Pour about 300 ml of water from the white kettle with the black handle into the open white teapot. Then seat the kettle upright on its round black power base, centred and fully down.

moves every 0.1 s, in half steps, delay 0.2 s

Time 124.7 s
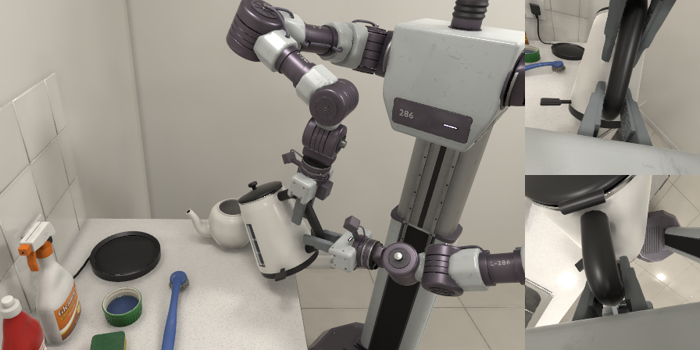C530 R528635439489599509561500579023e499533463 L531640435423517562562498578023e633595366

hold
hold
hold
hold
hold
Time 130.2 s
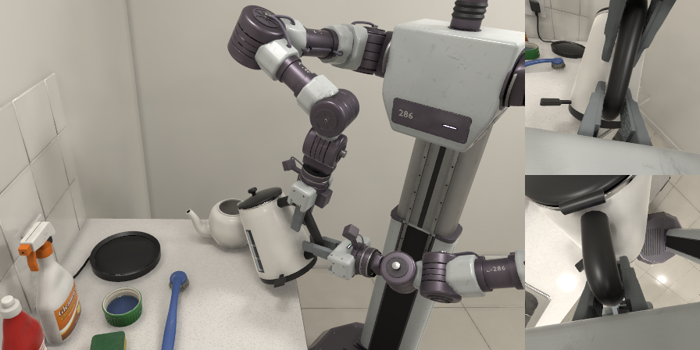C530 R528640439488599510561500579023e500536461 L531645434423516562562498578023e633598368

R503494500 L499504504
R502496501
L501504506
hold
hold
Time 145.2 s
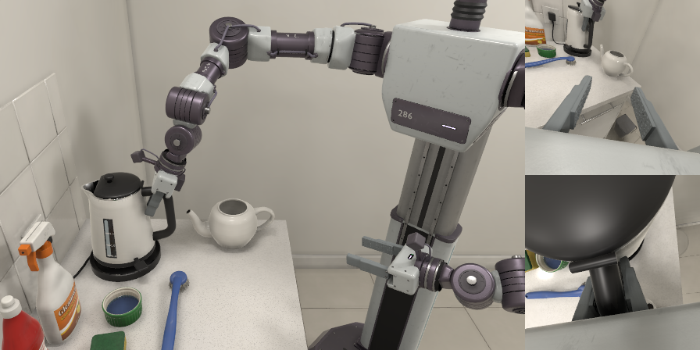C530 R434647459459591495488500599024e483549510 L556634415423516561562498578063e660583359

R504498501
R504498501499500504500
R506498499
R506496499
R503494500
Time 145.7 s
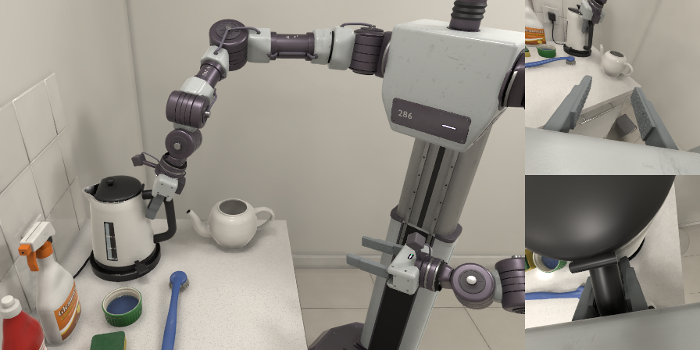C530 R434649459459591495488500599024e483551510 L556634415423516561562498578063e660583359

R503494500
R504494501
R504494501
R504492501
R504494501
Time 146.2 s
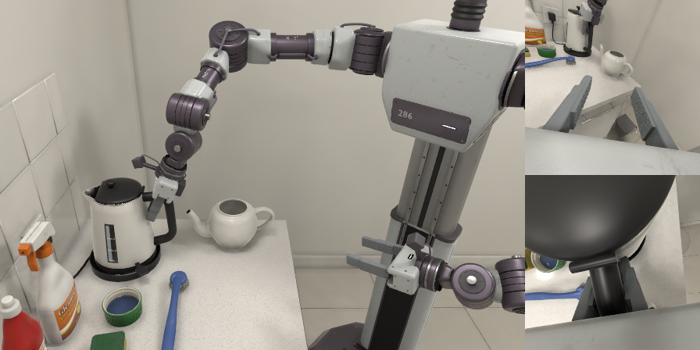C530 R434651459459591495488500599024e483551509 L556634415423516561562498578063e660583359

R503496500
hold
R503498500
R503500500
R504492501
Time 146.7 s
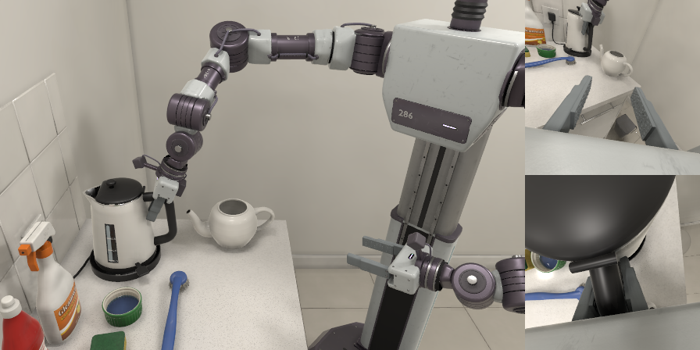C530 R434651459459591495488500599024e483552509 L556634415423516561562498578063e660583359

R503492500
hold
hold
hold
hold
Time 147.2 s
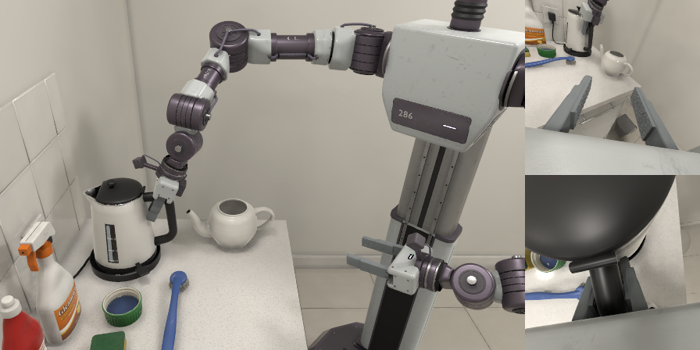C530 R434651459459591495488500599024e483552509 L556634415423516561562498578063e660583359

R500492500499500504500
R500492500499500502500
R497494500
R500494500499500502500
R502496501
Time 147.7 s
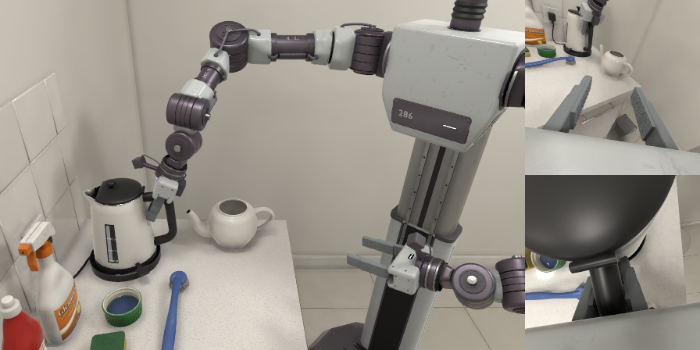C530 R434651459460591495488500599024e483552510 L556634415423516561562498579063e660583359

hold
R502498501
hold
R502500501
hold
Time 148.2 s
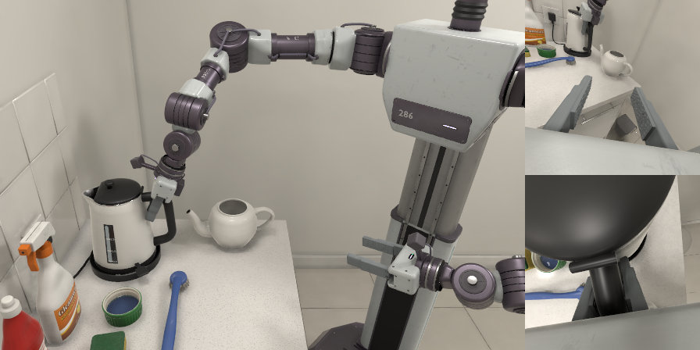C530 R434651459460592494488501599024e483552509 L556634415423516561562498578063e660583359

hold
hold
hold
R503504503498500499539
hold
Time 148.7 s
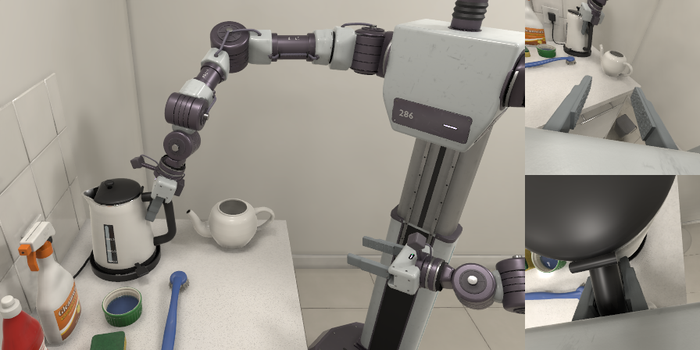C530 R434651459460591494488501599024e483552509 L556634415423515561562498578063e660583359

R503502503
R504498501
hold
hold
hold
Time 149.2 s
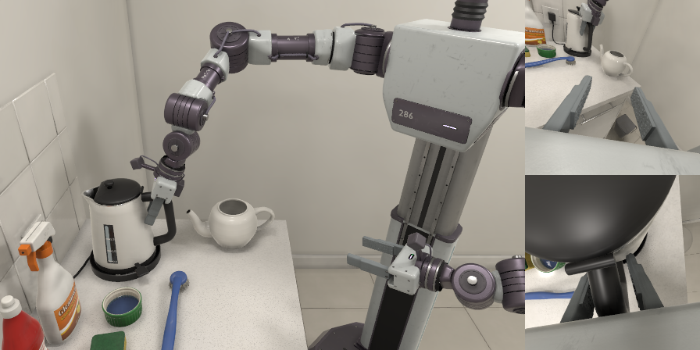C530 R434652459461592494488501599046e483552510 L556634415423516561562498578063e660583359

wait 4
R503496500
hold
hold
R506494502500500500540
R509488502500500500540
R510480503500500500540
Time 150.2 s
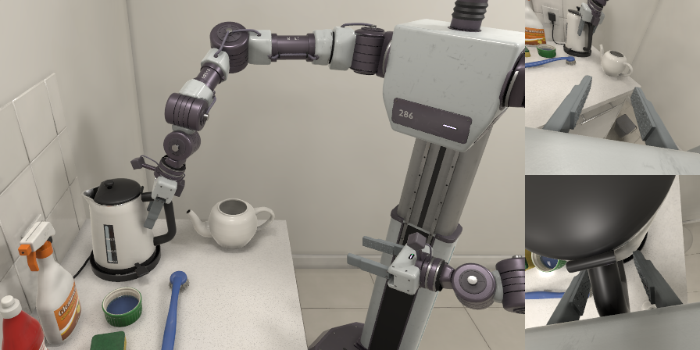C530 R434651459461592494488501599063e483552510 L556634415423516561562498578063e660583359

R512472502
R516464503
R519456505
R520450504
R520446504
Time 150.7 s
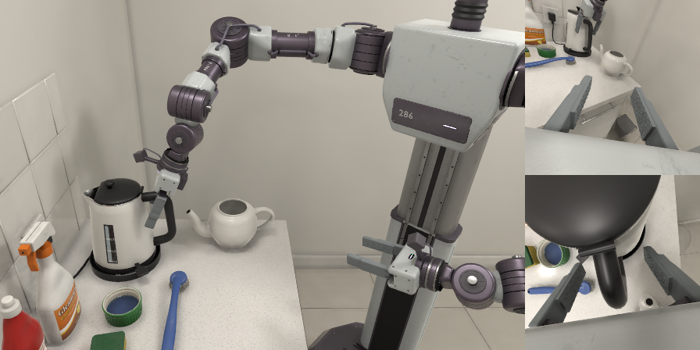C530 R436646459461592494488502599100e483549512 L556634415423515561562498578063e660583359

R522444502
R522444502
R523444503
R525446505
R522448505e504466501
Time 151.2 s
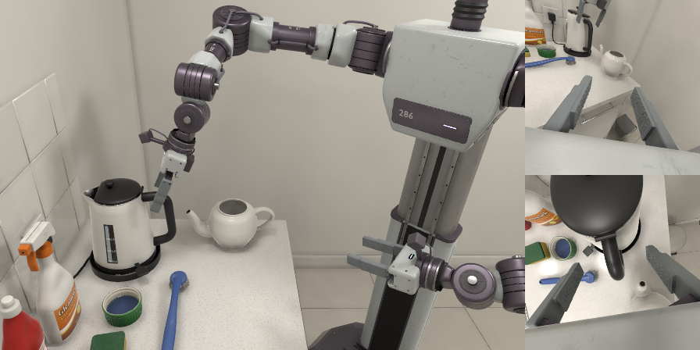C530 R441633460461592494488502599103e483543516 L556634415423515561562498578063e660583359

R519452502e504470498
R514456501
R514464499
R511474499
R508484499
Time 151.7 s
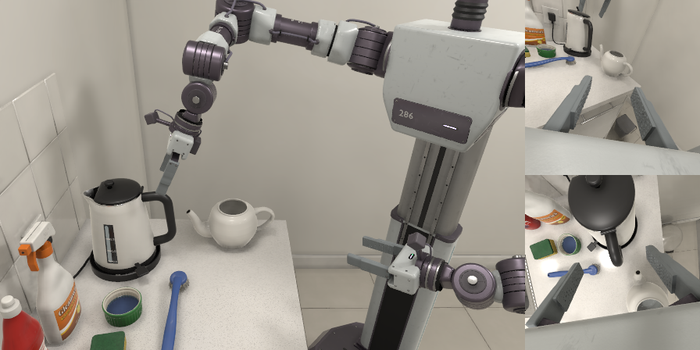C530 R445621460461592494488502599103e484536519 L556634415423515561562498578063e660583359

R506490499
hold
hold
hold
hold
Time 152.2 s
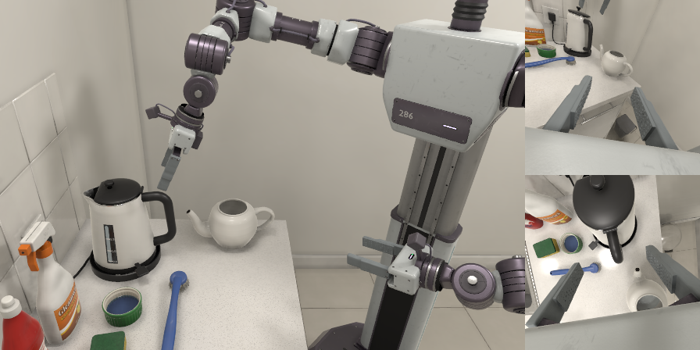C530 R446619460461592494488501599103e485535519 L556634415423516561562498578063e660583359

hold
hold
hold
hold
hold
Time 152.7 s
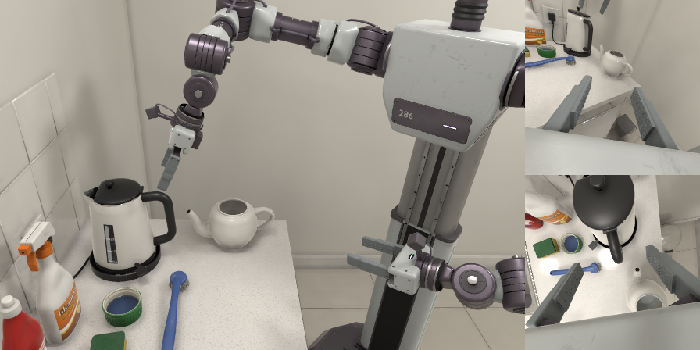C530 R446619460461592494488501599103e485535519 L556634415423516561562498578063e660583359

hold
hold
hold
hold
hold
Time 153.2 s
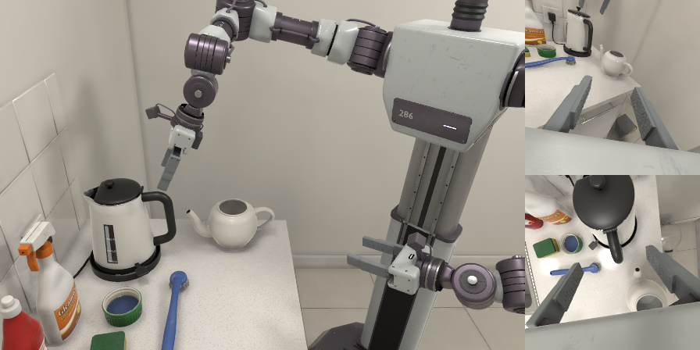C530 R446619460461592494488501599103e485535519 L556634415423516561562498578063e660583359

done
